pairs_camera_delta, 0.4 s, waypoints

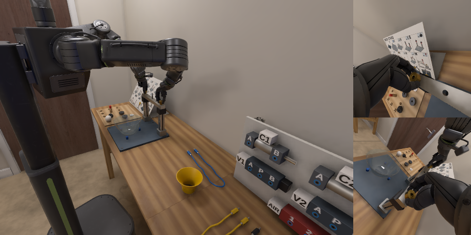R -88 -92 1017, -1 90 43, -69 -32 65, 17, tips 12 26 104, 20 55 105, 5 56 105, -8 34 53, -18 33 48. L -217 -179 1192, -3 90 44, -2 44 -90, 16, tips 14 -25 104, 20 -54 105, 5 -53 104, -8 -34 53, -18 -33 48. Base. Camera 590, 2 -90 -44

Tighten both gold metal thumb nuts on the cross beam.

R: position x=-3 y=-2 z=+0 rotation rx=-0.5 ry=+32.3 rz=+16.2 grip=-16 thumb thumb_x=+5 thumb_y=+34 thumb_z=-18 index index_x=-3 index_y=-18 index_z=-7 middle middle_x=-1 middle_y=-20 middle_z=-9 ring ring_x=+0 ring_y=+0 ring_z=-3 little little_x=+0 little_y=+0 little_z=-3 | L: position x=+0 y=-2 z=+0 rotation rx=-1.0 ry=+33.0 rz=+15.2 grip=-16 thumb thumb_x=+2 thumb_y=-28 thumb_z=-12 index index_x=-2 index_y=+17 index_z=-6 middle middle_x=+0 middle_y=+12 middle_z=-5 ring ring_x=+0 ring_y=+0 ring_z=-3 little little_x=+0 little_y=+0 little_z=-3 | base forward=+0 left=+0 turn_left=+0.0
